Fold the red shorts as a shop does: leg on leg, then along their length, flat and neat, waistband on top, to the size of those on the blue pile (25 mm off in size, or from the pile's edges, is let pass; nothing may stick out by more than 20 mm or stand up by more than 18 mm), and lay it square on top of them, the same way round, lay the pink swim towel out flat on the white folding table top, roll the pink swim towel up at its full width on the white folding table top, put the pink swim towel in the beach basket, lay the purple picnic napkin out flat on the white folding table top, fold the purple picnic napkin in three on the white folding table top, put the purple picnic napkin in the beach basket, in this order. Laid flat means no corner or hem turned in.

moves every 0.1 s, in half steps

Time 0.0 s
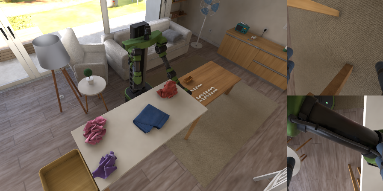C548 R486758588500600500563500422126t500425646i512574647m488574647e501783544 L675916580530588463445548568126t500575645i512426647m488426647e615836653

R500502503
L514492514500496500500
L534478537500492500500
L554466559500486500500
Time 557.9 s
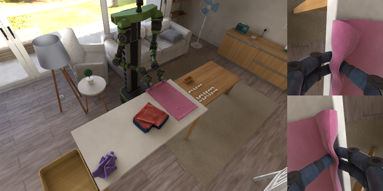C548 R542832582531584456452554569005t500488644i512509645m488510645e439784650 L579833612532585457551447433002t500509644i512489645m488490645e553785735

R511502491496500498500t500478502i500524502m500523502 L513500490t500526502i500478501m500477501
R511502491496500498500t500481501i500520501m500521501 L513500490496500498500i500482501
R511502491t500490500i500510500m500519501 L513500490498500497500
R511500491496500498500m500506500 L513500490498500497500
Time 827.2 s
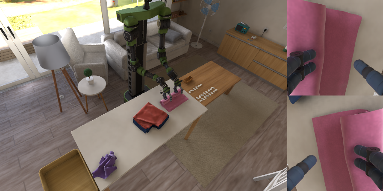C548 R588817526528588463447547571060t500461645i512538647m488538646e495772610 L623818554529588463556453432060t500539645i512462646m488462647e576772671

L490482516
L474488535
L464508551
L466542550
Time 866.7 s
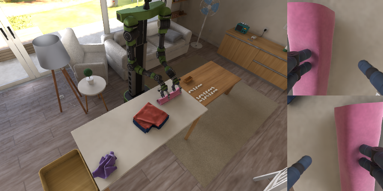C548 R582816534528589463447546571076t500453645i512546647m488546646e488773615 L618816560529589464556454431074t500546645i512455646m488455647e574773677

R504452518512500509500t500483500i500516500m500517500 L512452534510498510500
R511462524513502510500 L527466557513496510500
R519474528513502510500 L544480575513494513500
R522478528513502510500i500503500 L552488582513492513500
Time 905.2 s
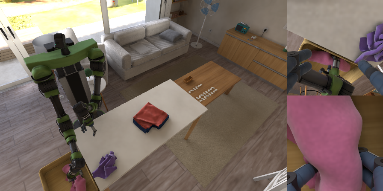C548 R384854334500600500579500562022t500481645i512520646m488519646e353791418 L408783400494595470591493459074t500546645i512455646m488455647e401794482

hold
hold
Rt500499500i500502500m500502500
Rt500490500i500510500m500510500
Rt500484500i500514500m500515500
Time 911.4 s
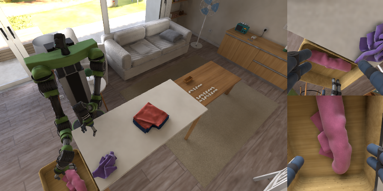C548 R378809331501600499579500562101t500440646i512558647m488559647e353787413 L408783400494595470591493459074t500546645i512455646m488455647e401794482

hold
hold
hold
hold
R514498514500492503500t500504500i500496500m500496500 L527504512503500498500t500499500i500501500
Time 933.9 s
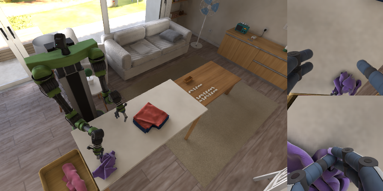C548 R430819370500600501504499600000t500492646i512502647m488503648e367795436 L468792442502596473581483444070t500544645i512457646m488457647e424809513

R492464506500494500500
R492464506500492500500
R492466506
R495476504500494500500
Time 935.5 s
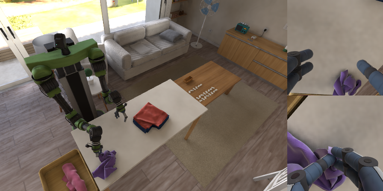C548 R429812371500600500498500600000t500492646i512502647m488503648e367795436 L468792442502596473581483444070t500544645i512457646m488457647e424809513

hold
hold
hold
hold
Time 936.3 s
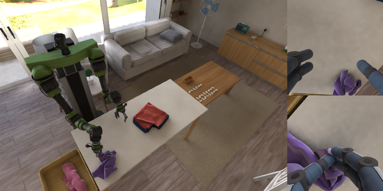C548 R429812371500600500498500600000t500492646i512502647m488503648e367795436 L468792442502596473581483444070t500544645i512457646m488457647e424809513

hold
hold
hold
hold
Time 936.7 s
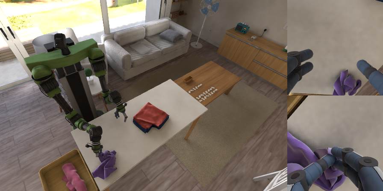C548 R429812371500600500498500600000t500492646i512502647m488503648e367795436 L468792442502596473581483444070t500544645i512457646m488457647e424809513

hold
hold
hold
hold
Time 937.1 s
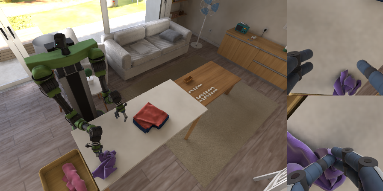C548 R429812371500600500498500600000t500492646i512502647m488503648e367795436 L468792442502596473581483444070t500544645i512457646m488457647e424809513

hold
hold
hold
hold
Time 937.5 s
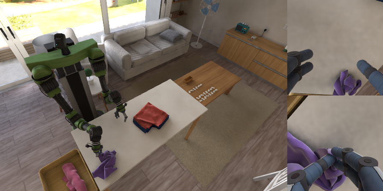C548 R429812371500600500498500600000t500492646i512502647m488503648e367795436 L468792442502596473581483444070t500544645i512457646m488457647e424809513

hold
hold
hold
hold
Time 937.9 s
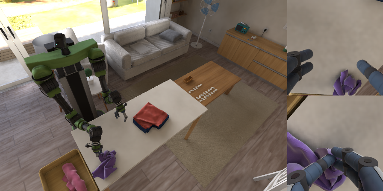C548 R429812371500600500498500600000t500492646i512502647m488503648e367795436 L468792442502596473581483444070t500544645i512457646m488457647e424809513

hold
hold
hold
hold
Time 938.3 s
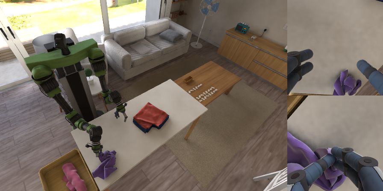C548 R429812371500600500498500600000t500492646i512502647m488503648e367795436 L468792442502596473581483444070t500544645i512457646m488457647e424809513

R497486505497498500500
R495472509494496499500
R494462515492494499500
R492458516492492499500
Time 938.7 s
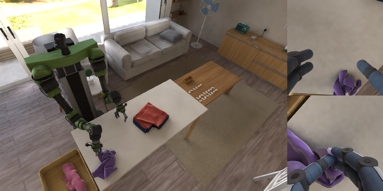C548 R428808372501600498497502600000t500492646i512502647m488503648e367795436 L468792442502596473581483444070t500544645i512457646m488457647e424809513

R492456516492492499500
R492456516492492499500
R492458516492492499500
R494458518492494499500
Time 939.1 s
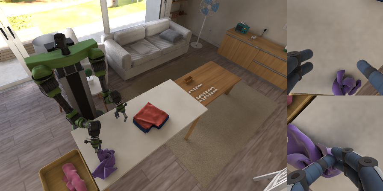C548 R428801375501600493492507599000t500492646i512502647m488503648e367795438 L468792442502596473581483444070t500544645i512457646m488457647e424809513

R494456518492494499500
R494456518492494499500
R492458522492492499500
R493462526492492499500
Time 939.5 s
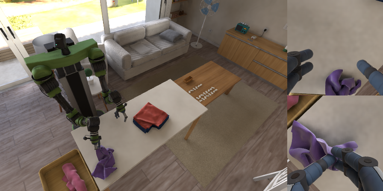C548 R427794378502599488489512599000t500492646i512502647m488503648e368796439 L468792442502596473581483444070t500544645i512457646m488457647e424809513

R491464530492492499500
R492464532492492499500
R492464532493492501500
R492464532493492501500
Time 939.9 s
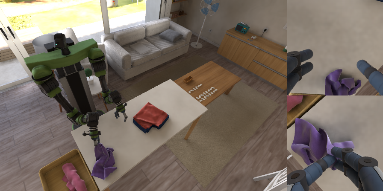C548 R426788383503599483484517597000t500492646i512502647m488503648e368796442 L468792442502596473581483444070t500544645i512457646m488457647e424809513

R492464532493492498500
R490464533493490498500
R490464533493492498500
R492464532492492499500
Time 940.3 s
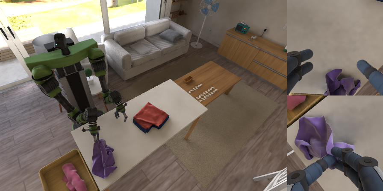C548 R425783388505598480480521596000t500492646i512502647m488503648e369797444 L468792442502596473581483444070t500544645i512457646m488457647e424809513

R492466532492492499500
R492468532492492499500
R493476523
hold
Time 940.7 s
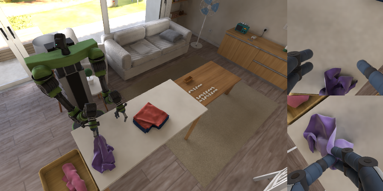C548 R424777393507597475476526594000t500492646i512502647m488503648e370797446 L468792442502596473581483444070t500544645i512457646m488457647e424809513

hold
hold
hold
hold
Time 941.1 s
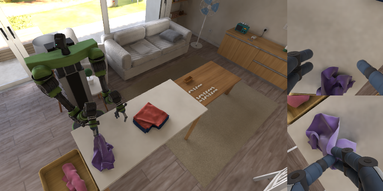C548 R424777393507597475476526593000t500492646i512502647m488503648e370797446 L468792442502596473581483444070t500544645i512457646m488457647e424809513

hold
hold
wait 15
R497498500
R497496500
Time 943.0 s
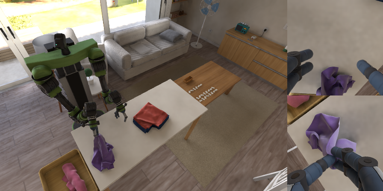C548 R424777393507597475476526593000t500492646i512502647m488503648e370797446 L468792442502596473581483444070t500544645i512457646m488457647e424809513

R497490500e501492502 Le498494507
R499486498
R499480498e500480500 L497502500e492486516
R497478500e498476501 L497502500e488482520
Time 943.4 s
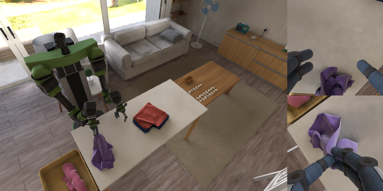C548 R424774393507597475476526593000t500492646i512502647m488503648e371795446 L468792442502596473581483444070t500544645i512457646m488457647e424808514

R497472500e498470501 Le486478524
R497468500e498466501 Le485474527
R497464500e501464502 Le484472528
R497460500e501458502 Le482468529
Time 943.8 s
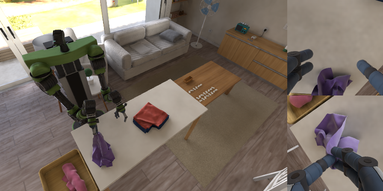C548 R424769393507597475476526593000t500492646i512502647m488503648e370790446 L468792442502596473581483444070t500544645i512457646m488457647e421804518

R497456500e501456502 Le482464532
R497452500e501452502 Le480460533
R497450500e501448502 L497502500e480458533
R497446500e501446502 Le480456533
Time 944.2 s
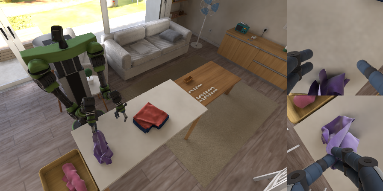C548 R424761393507597475476526593000t500492646i512502647m488503648e370783446 L468793442501596473581483444070t500544645i512457646m488457647e418798523

R499444498e503446500 Le480454533
R499442498e503444500 Le482452532
R499440498e503442500 Le481450530
R497440500e503442500 Le482448529
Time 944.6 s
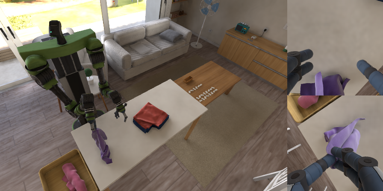C548 R424752393507597475476526593000t500492646i512502647m488503648e371774446 L468793442501596473581483444070t500544645i512457646m488457647e415790528

R497438500e504440499 Le484448528
R497438500e504442499 Le485448527
R497440500e504442499 Le484448525
R497442500e503444500 Le486448524
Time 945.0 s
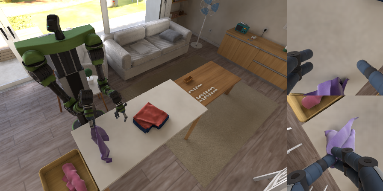C548 R424742393507597475476526593000t500492646i512502647m488503648e371764446 L468793442502596473581483444070t500544645i512457646m488457647e413782532

R497446500e501446502 Le487448523
R497448500e500446503 Le488448520
R497446500e501446502 Le489446519
R499446498e501444502 Le489446519
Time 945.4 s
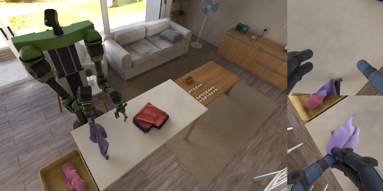C548 R424733394507597475476526593000t500492646i512502647m488503648e371756446 L468793442502596473581483444070t500544645i512457646m488457647e411773535

R499446498e501444502 Le490446516
R499448498e500446503 L499498498e491446515
R497450500e497448502 Le491446515
R497454500e495450504 Le493446513
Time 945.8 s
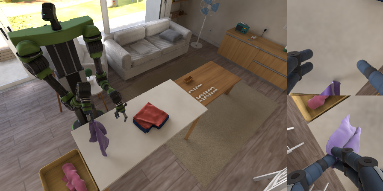C548 R424725393507597475476526593000t500492646i512502647m488503648e371747446 L468793442502596473581483444070t500544645i512457646m488457647e409765538

R497456500e494450505 Le493446511
R497460500e495456504 Le495452509
R497464500e497462502 L497498500e496460508
R497470500e500468503 Le497468505
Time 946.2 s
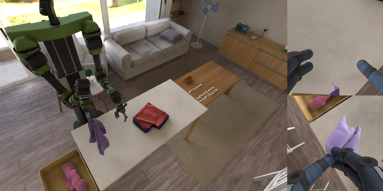C548 R424718394507597475476526593000t500492646i512502647m488503648e370739446 L468792442501596473581483444070t500544645i512457646m488457647e408757539

R499474498e501472502 Le497474505
R499478498
R498482497e503482500 Le500482503
R496486498
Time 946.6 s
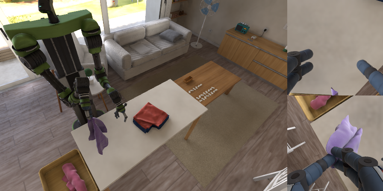C548 R424715394507597475476526593000t500492646i512502647m488503648e370736446 L468792442502596473581483444070t500544645i512457646m488457647e408753540

hold
R497496500
hold
hold
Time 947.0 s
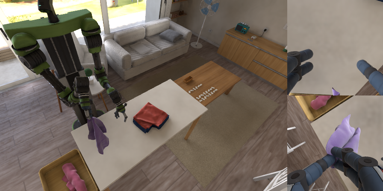C548 R424714394507597475476526593000t500492646i512502647m488503648e370735446 L468792442502596473581483444070t500544645i512457646m488457647e408752540

hold
hold
hold
hold
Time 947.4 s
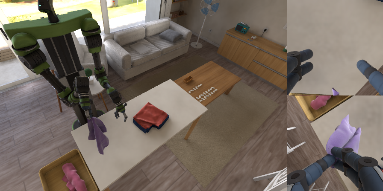C548 R424714394507597475476526593000t500492646i512502647m488503648e370735446 L468792442502596473581483444070t500544645i512457646m488457647e408752540

hold
hold
hold
hold
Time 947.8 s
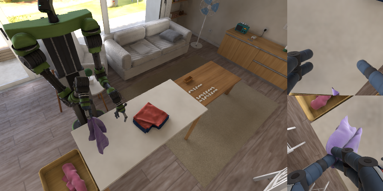C548 R424714394507597475476526593000t500492646i512502647m488503648e370735446 L468792442502596473581483444070t500544645i512457646m488457647e408752540

hold
hold
hold
hold
hold
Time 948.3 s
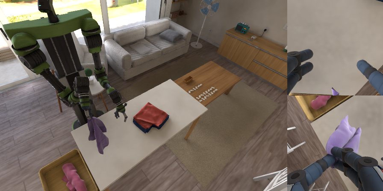C548 R424714394507597475476526593000t500492646i512502647m488503648e370735446 L468792442502596473581483444070t500544645i512457646m488457647e408752540

hold
hold
hold
hold
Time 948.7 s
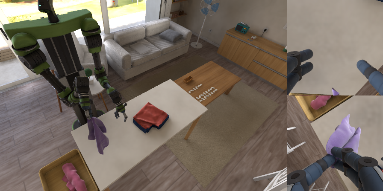C548 R424714394507597475476526593000t500492646i512502647m488503648e370735446 L468792442502596473581483444070t500544645i512457646m488457647e408752540

hold
hold
hold
hold
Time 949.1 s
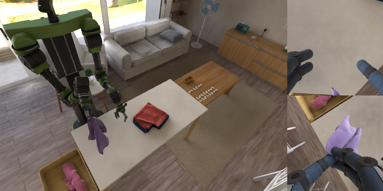C548 R424714394507597475476526593000t500492646i512502647m488503648e370735446 L468792442502596473581483444070t500544645i512457646m488457647e408752540

hold
hold
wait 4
L489492499492498509500t500499500i500501500
L479486496481496518500t500496500i500504500m500503500
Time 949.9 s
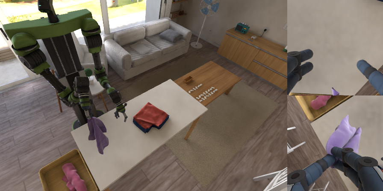C548 R424714394507597475476526593000t500492646i512502647m488503648e370735446 L467792442501596472581483444070t500544645i512457646m488457647e408752540

L471482495474496525500t500497500
L469480494471494528500i500502500m500502500
L467478493470496529500t500495500i500504500m500504500
L467480493470494529500t500499500i500501500m500501500
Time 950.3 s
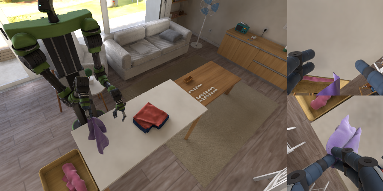C548 R424714394507597475476526593000t500492646i512502647m488503648e370735446 L463789441488590458585487449064t500541645i512460646m488460647e406752543

L467480493470494529500t500495500i500504500m500504500
L467480493470494529500t500501500i500501500m500501500
L468480492470496529500t500501500
L468480492470496529500t500501500
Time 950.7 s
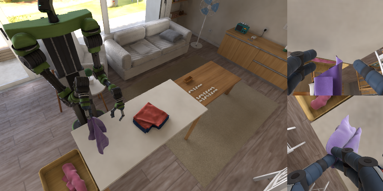C548 R424714394507597475476526593000t500492646i512502647m488503648e370735446 L457786439476578443588493453059t500539646i512463646m488462647e403752547

L467482493470494529500
L469484494471494528500
L476488496478496520500
hold
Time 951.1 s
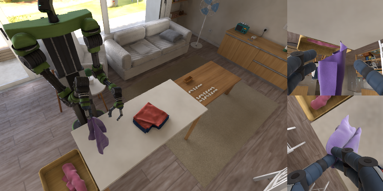C548 R424714394507597475476526593000t500492646i512502647m488503648e370735446 L452782438467564431590499456060t500539646i512463646m488462647e400751550

hold
hold
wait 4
L498502497
hold
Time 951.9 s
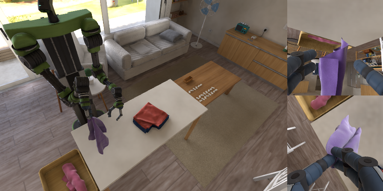C548 R424714394507597475476526593000t500492646i512502647m488503648e370735446 L452782438466562429590500456060t500539646i512463646m488462647e399751551

hold
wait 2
R500500500499494498500 L498496494500504500500t500496500i500504500m500504500
R501500502499490498500 L500492490498506501500t500497500i500502500m500502500
R502500503499486498500 L502490486498510501500t500495500i500504500m500504500
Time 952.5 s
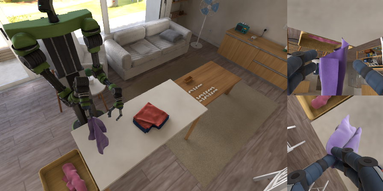C548 R424714394508596475474526593000t500492646i512502647m488503648e370735446 L452782437465562430589500455055t500537646i512464646m488464647e400751550

R502500503499484498500 L502488483498510501500t500499500i500501500m500501500
R504500505499484498500 L500488484498512501500t500496499i500504500m500504499
R504500505497484500500 L500488484498512501500t500499500i500501500m500502500
R504500505497484500500 L500488484498512501500t500496500i500502500m500503500
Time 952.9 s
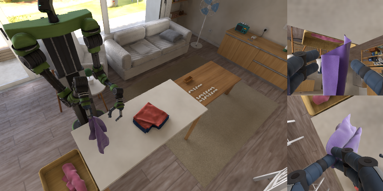C548 R425714395510596475466527590000t500492646i512502647m488503648e369736447 L452780435460560431586500450050t500534645i512467646m488467646e402752547

R505500503499484498500 L500488484498510501500t500501500i500500501m500501500
R505500503499484498500 L500490484498510501500t500501500i500500501
R505500503499484498500 L500488484498510501500i500499500
R505500503499484498500 L502488483498510501500i500500499
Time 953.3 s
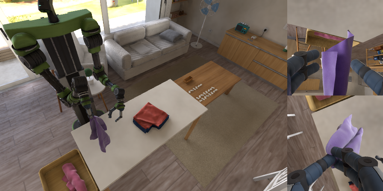C548 R426714395513596475458528586000t500492646i512502647m488503648e368737447 L452778433455559433583500445049t500534645i512467647m488468646e405752543

R504500505499484498500 L500490484498512501500m500499500
R504500505499484498500 L502488483498512501500
R504500505498484497500 L500488484498512501500
R504500505497484500500 L500488484498510501500
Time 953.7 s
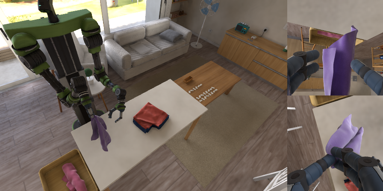C548 R428714396515596475452529582000t500492646i512502647m488503648e367737447 L453777431451559435580501440050t500534645i512467646m488467646e408752540

R504500505497486500500 L499490486498510501500
R502500503499490498500 L500492490
L499494493
hold
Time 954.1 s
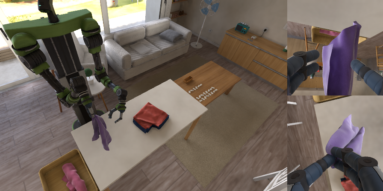C548 R429714397518595475446531578000t500492646i512502647m488503648e366738447 L453775428448558437577500436050t500534645i512467646m488467646e410752537

hold
hold
hold
hold
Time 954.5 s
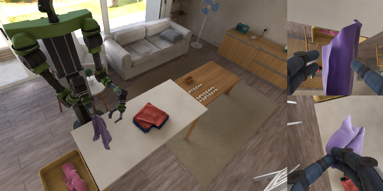C548 R429714397518595475446531578000t500492646i512502647m488503648e366738447 L453775428447558438577500436050t500534645i512467646m488467646e410752537

hold
R498500497
hold
hold
